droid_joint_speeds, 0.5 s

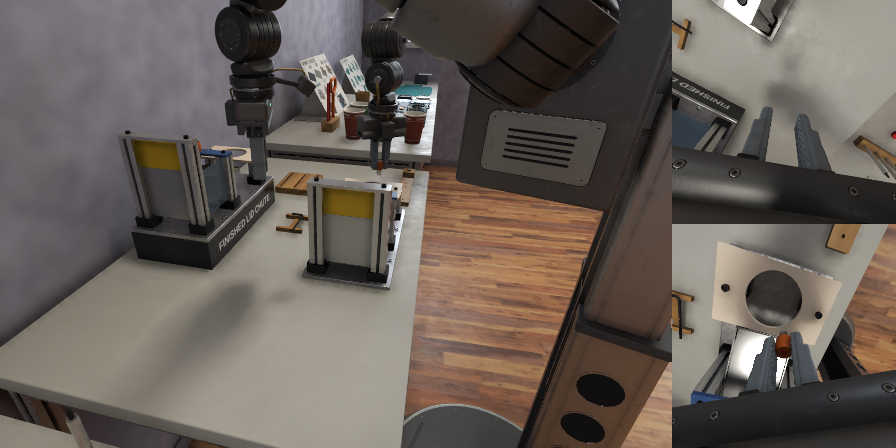R joints 99 29 -113 126 -71 -4 47, 417 -200 967, 0 -1 -100, -68 -74 0, 17. L joints 123 23 -127 120 -56 15 -141, 459 189 1067, 0 0 -100, -60 80 0, 26. Torso joints 805. Base. Camera 14 666 1301, 46 -75 -47, -85 -53 1

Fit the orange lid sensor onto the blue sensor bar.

[0.10, -0.59, 0.13, -0.11, 0.03, 0.18, 0.50, 1.00, 0.01, 0.00, 0.00, 0.00, 0.00, 0.01, 0.00, 0.76, -0.005, 0.000, 0.000, 0.000]
